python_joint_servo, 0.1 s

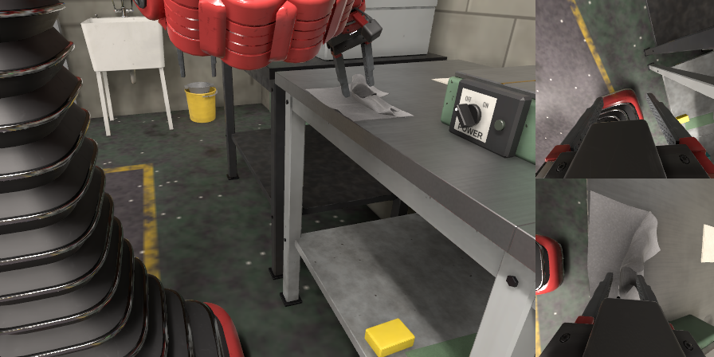R joints -19 5 29 34 64 -33 -27, 521 7 903, 38 25 -89, 93 -8 37, 43. L joints 66 5 -33 33 -83 -39 -36, 249 469 858, 0 0 -100, 97 -26 0, 80. Torso joints 724. Camera 123 -698 1087, 25 86 -45, 96 -28 -1
right.servo_j([-0.323, 0.084, 0.508, 0.600, 1.120, -0.580, -0.467])
right.gripper.move(0.043)
left.servo_j([1.154, 0.091, -0.572, 0.582, -1.451, -0.688, -0.631])
left.gripper.move(0.080)
torso.move(0.724)

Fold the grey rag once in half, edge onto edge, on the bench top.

right.servo_j([-0.357, 0.111, 0.502, 0.605, 1.146, -0.633, -0.202])
right.gripper.move(0.047)
